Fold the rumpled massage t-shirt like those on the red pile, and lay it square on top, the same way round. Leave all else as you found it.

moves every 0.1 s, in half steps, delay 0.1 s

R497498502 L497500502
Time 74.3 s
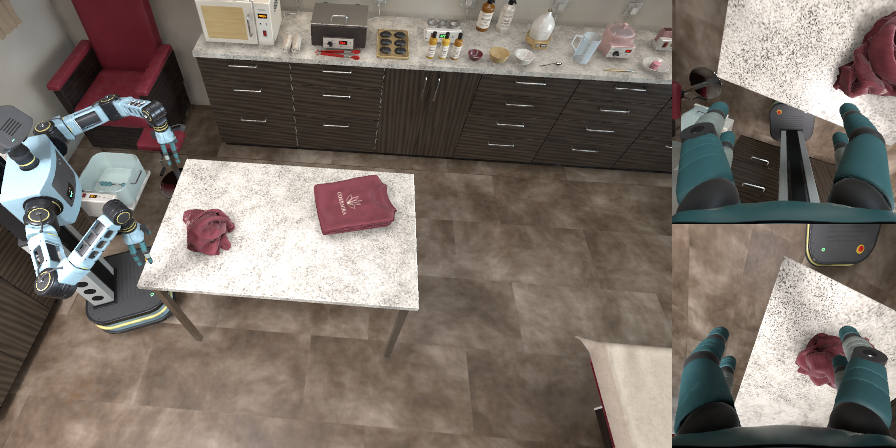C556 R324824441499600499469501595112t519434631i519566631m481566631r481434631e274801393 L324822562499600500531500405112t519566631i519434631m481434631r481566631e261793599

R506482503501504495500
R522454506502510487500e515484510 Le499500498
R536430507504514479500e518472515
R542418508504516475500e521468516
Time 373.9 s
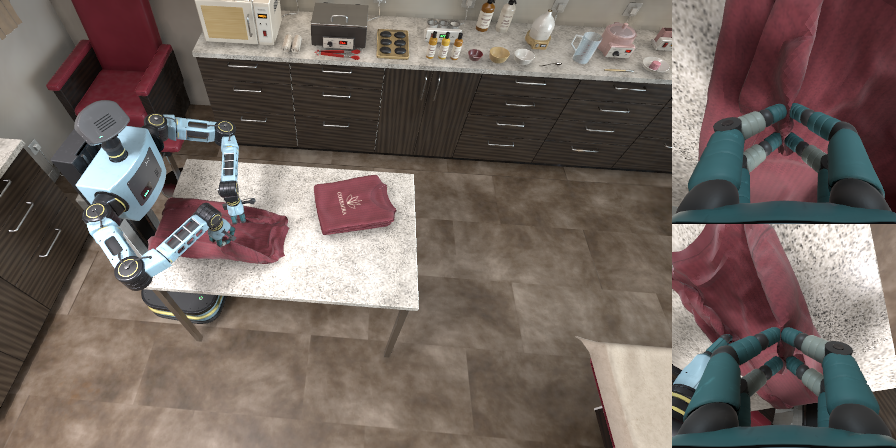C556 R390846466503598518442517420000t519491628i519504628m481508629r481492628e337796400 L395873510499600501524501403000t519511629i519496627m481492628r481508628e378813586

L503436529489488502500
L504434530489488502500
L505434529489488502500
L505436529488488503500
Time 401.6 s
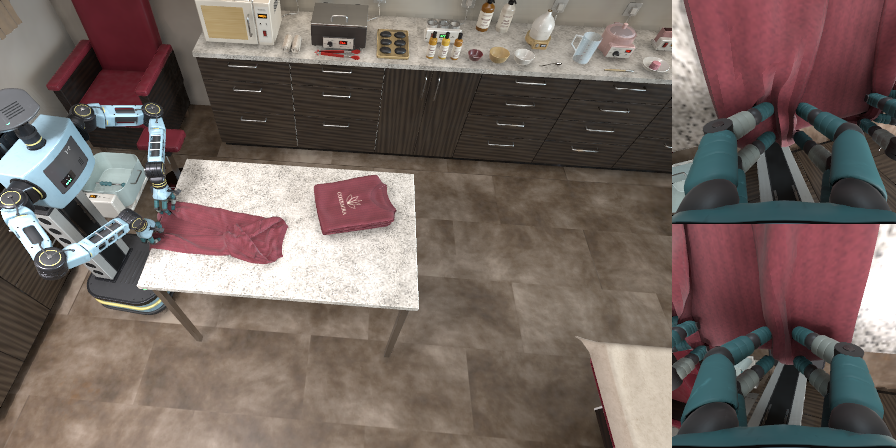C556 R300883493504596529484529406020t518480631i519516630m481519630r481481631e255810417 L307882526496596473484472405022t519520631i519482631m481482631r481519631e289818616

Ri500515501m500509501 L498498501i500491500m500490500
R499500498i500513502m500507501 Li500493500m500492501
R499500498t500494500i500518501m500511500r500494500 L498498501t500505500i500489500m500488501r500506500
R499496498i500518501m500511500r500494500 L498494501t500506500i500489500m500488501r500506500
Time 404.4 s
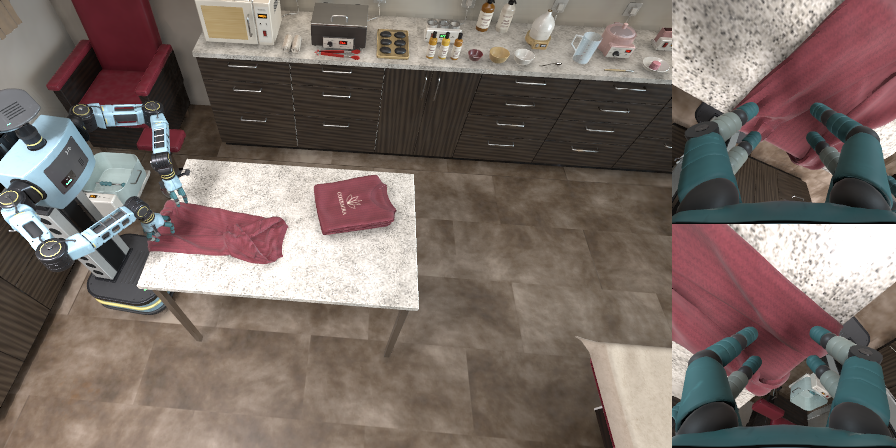C556 R318865484508599512414513451054t518465631i519535631m481535631r481465631e263801422 L327864530503599487566488426053t519535631i519465631m481465631r481535631e295809608

R527490491494542506500t500499500i500501500 L528486500507456505500i500499500
R526488489494542506500m500501500r500499500 L529486502506458506500m500499500
R524488490494540506500m500501500r500499500 L529486502505460504500t500501500i500498500r500501500
R523488491494538506500i500501500 L527488503505462504500m500499500
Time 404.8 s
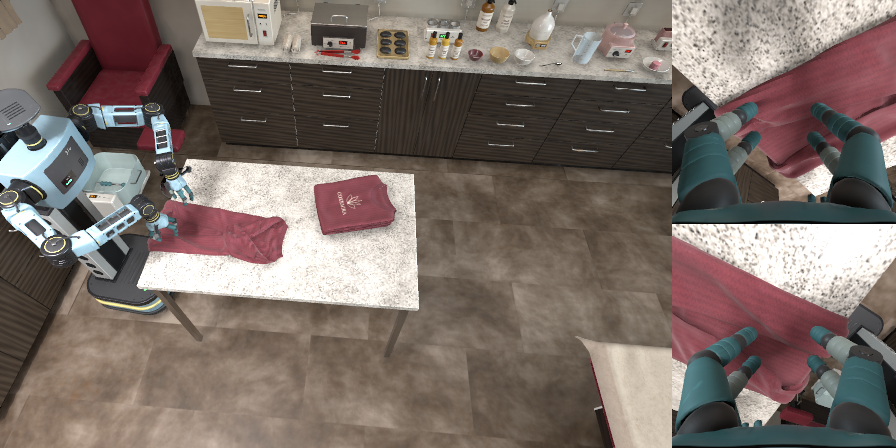C556 R323863482507600506404508474055t518464631i519535631m481535631r481465631e266801425 L332862531503600491583493444055t519536631i519465631m481465631r481535631e297808604

R524488493496538505500t500499500m500501500r500499500 L526488501506462503500m500499500
R521488492496536505500m500501500 L524488502506464503500
R519490493496534505500 L523488500506466503500
R519490493495532503500 L522490501505468504500
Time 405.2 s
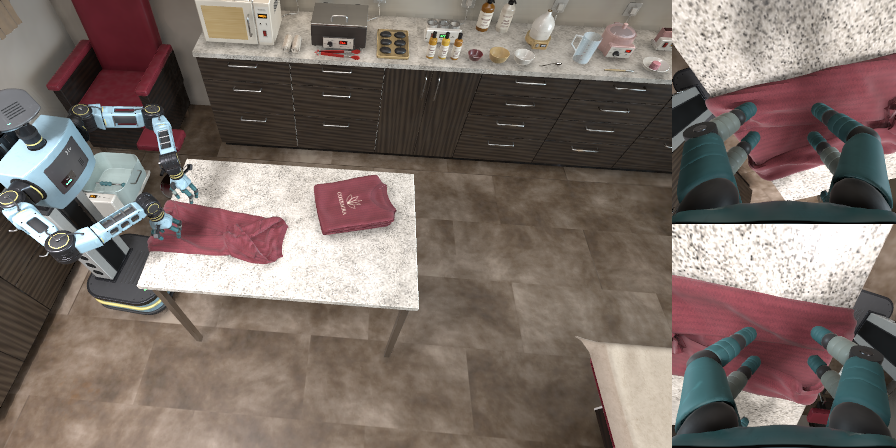C556 R327861481504600503400505493056t518464631i519536631m481536631r481464631e268800428 L336860531502600495592497461056t519536631i519464631m481464631r481536631e298808601

R518490494495528503500i500501500m500501500r500499500 L519490501504472502500t500501500m500499500r500501500
R515490494497526502500 L517492502504474502500
R511490496498522504500 L513492502504478502500
L507494500503484501500
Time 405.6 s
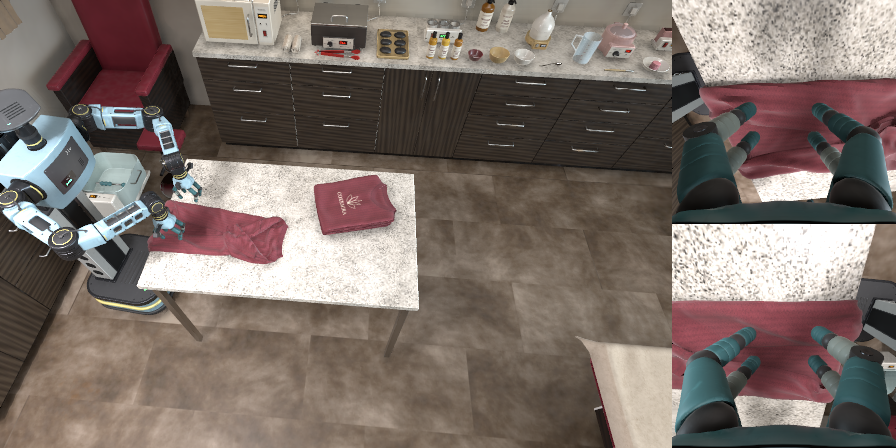C556 R330860480502600500401502510057t518463631i519536631m481536631r481464631e270799431 L339859532500600498597500477057t519537631i519464631m481464631r481536631e299807597

R503496498498508501500
R500498500
hold
hold
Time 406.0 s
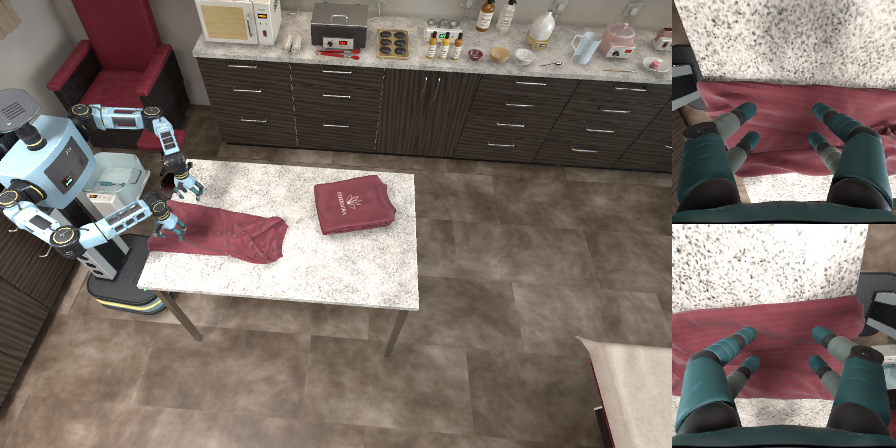C556 R331859479501600499401501517057t518463631i519537631m481537631r481464631e271799432 L340858532500600499599500484057t519537631i519464631m481463631r481537631e299806596

hold
B504500500
B510500500
B517500500
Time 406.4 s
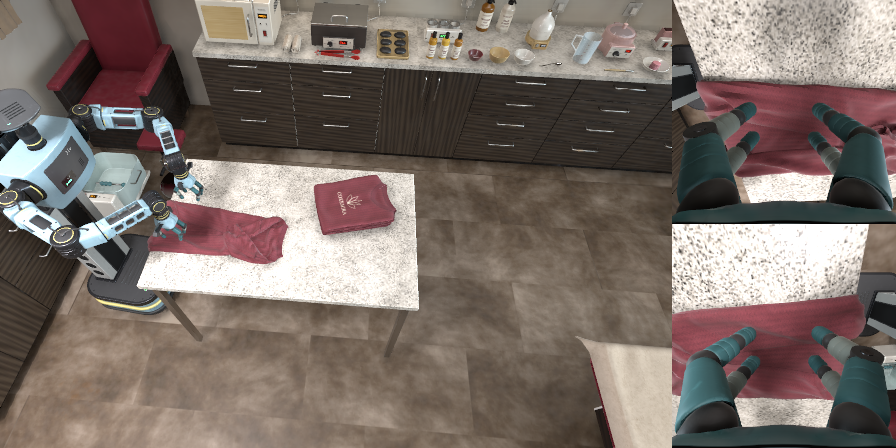C556 R333859479501600499401502517057t518463631i519537631m481537631r481464631e273799432 L341858532500600499599500484057t519537631i519464631m481463631r481537631e301806596

B523501500
B530501500
B536500500
B541500501
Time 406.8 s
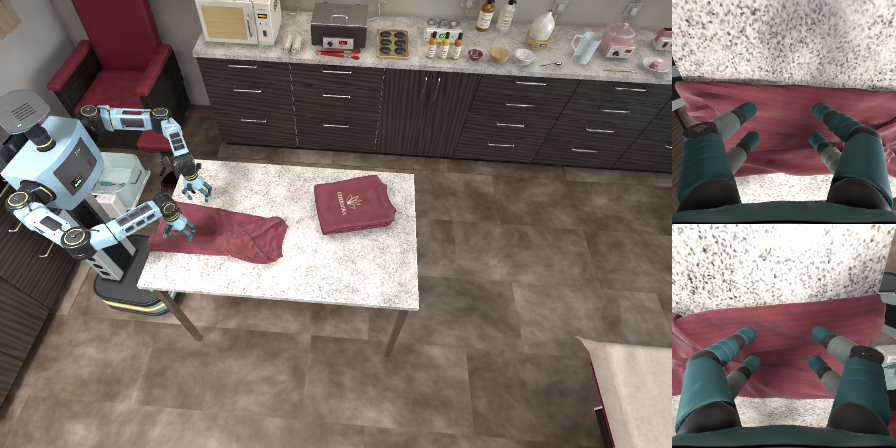C556 R343859477501600499401501517057t518463631i519537631m481537631r481464631e281799431 L352858530500600499599500484057t519537631i519464631m481463631r481537631e309806594

B545501501
B549501500
B551501500
B553501501
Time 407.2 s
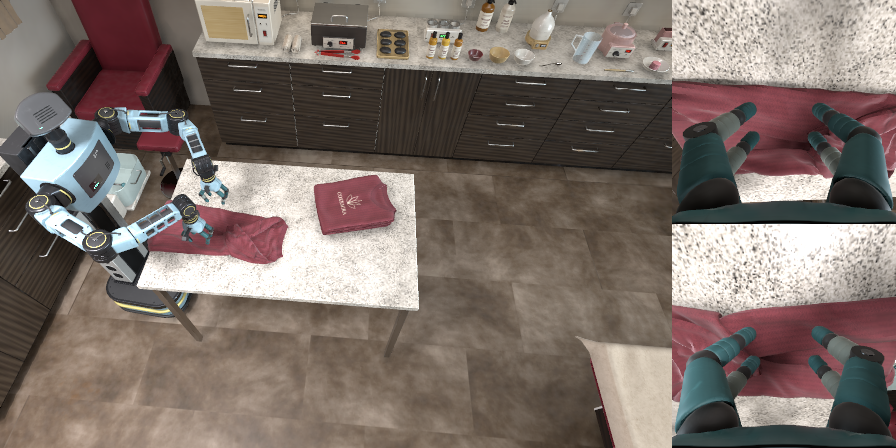C556 R363859474501600499401501516057t518463631i519537631m481537631r481464631e300799428 L372858527500600499599500484057t519537631i519464631m481463631r481537631e328806591

B554501501
B555501500
B554501500
B552501500
